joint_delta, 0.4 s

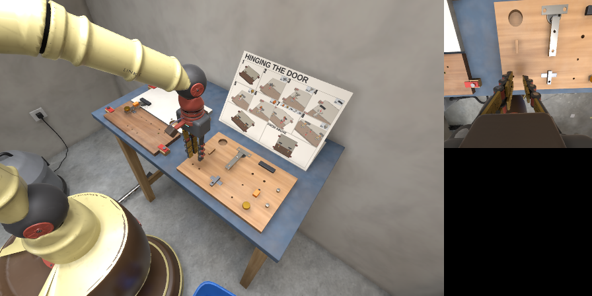R joints 18 -10 29 107 1 54 -19, 448 -132 67, 1 1 -100, 0 -100 -1, 24. Torso joints 58. Base. Camera 127 -486 642, 52 40 -76, 63 -78 2

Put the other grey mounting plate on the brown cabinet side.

R598532500471490495408500
